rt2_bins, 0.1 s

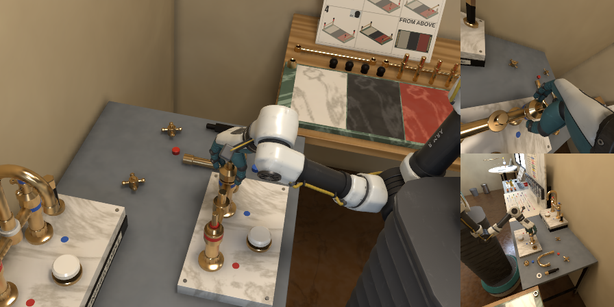R 406 -331 160, -1 0 -100, 55 -84 0, 50, tips 15 14 124, 23 79 126, 6 80 126, -10 40 66, -21 40 59. Base. Camera 531 430 938, -12 -72 -69, -99 8 8

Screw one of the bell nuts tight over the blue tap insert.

0 128 127 128 128 128 167 121 128 128 128 128 128 128 128 128 128 128 128 128 128 128 128 128 128 128
